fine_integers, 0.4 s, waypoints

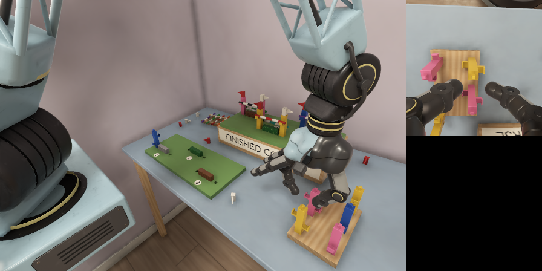R 500 -317 159, 0 5 -100, 3 100 5, 30, tips 0 -28 176, 30 123 158, 0 25 178, -30 124 157. Base. Camera 114 -432 544, 56 66 -50, 72 -69 -12
50012,-31688,15874,-479,-31369,-815,2998,0,-2790,17566,3034,12342,15821,0,2539,17778,-3035,12449,15709,0,0,0

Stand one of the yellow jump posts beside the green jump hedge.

49851,-31613,11785,-328,-31433,-589,3019,0,-2772,17556,3034,12552,15670,0,2530,17784,-3034,12397,15758,2,-1,-1
